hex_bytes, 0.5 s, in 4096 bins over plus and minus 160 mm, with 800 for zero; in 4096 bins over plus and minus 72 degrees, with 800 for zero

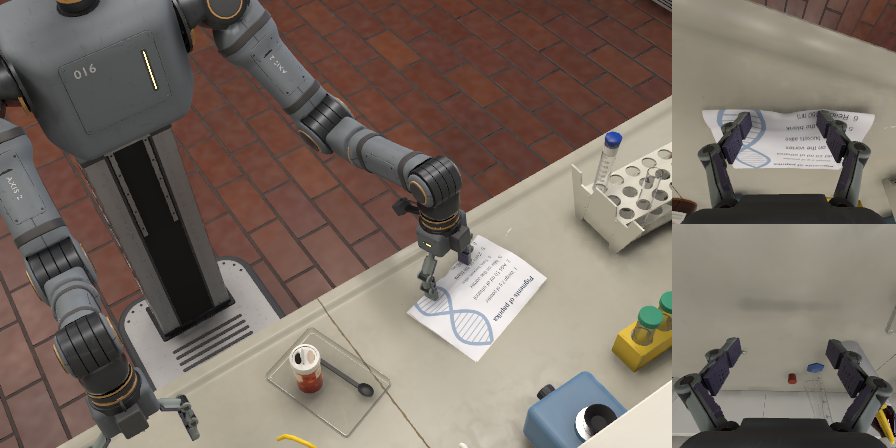R -333 1012 418, 14 96 -23, 85 0 53, 106. L 108 1125 780, 11 99 -10, 66 0 75, 87. Camera 2029, -6 78 63, 100 8 0

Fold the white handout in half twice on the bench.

7FA8038068008008000007CD8CD6D0800800800312
